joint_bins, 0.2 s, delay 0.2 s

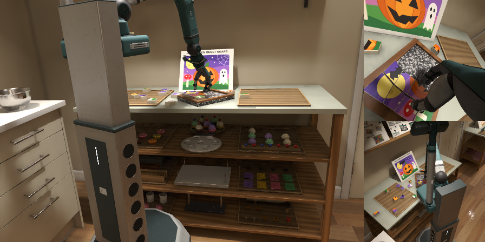R joints 16 58 110 -9 11, 520 -108 76, -23 19 -96, 87 -40 -29, 54, tips 15 12 124, 21 81 125, 4 81 125. Torso joints 876. Base. Camera -831 -954 402, 77 56 -31, 57 -82 -6

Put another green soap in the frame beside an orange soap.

103 130 126 123 126 141 128 128 128 128 128 128 128 128 128 128 128 128 128
